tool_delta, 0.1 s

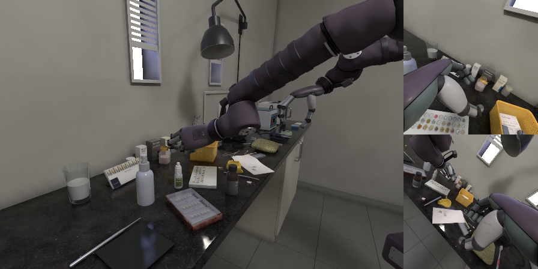R 346 124 740, -24 97 3, -94 -24 24, 54, tips 15 8 140, 21 77 141, 4 77 140, -13 77 136, -27 80 120. L -46 200 676, -25 61 76, 96 5 27, 62, tips 15 -3 140, 24 -81 141, 6 -80 141, -9 -32 70, -22 -32 62. Camera 1055, 0 23 97, 100 -2 0

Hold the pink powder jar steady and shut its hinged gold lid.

R500500500500500500501t500500500i500501500 L495476531539514472501m500500500r500500500l500500500
